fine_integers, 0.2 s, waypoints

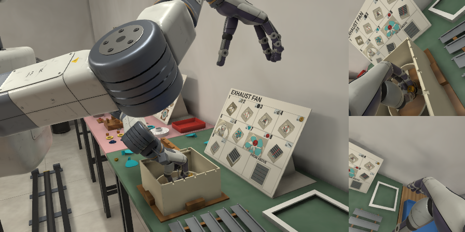R 623 -123 1260, 0 0 -100, 100 0 0, 96, tips 15 -12 123, 21 106 124, 4 106 125, -13 107 122, -28 104 102. L 472 82 865, 1 15 -99, -92 -38 -7, 11, tips 15 -33 124, 24 -60 126, 6 -58 126, -10 -40 66, -22 -39 60. Base. Camera 353 -762 1346, 14 95 -29, 98 -17 -8
62253,-12275,126019,-22215,-22213,-1,9600,1500,-1195,12309,2110,10564,12424,397,10617,12531,-1252,10667,12163,-2813,10436,10223,47160,8195,86550,-25016,16740,1069,1129,1487,-3258,12442,2403,-6016,12593,588,-5759,12601,-978,-4006,6625,-2153,-3925,5981,0,0,0

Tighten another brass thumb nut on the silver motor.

62239,-12269,125995,-22214,-22210,-9,9600,1493,-1193,12310,2112,10562,12425,393,10616,12531,-1256,10666,12164,-2816,10434,10224,47132,8193,86504,-22875,19982,592,0,1600,-4385,12120,2290,-5381,12349,589,-5259,12327,-978,-4006,6325,-2053,-3925,5680,-10,43,2
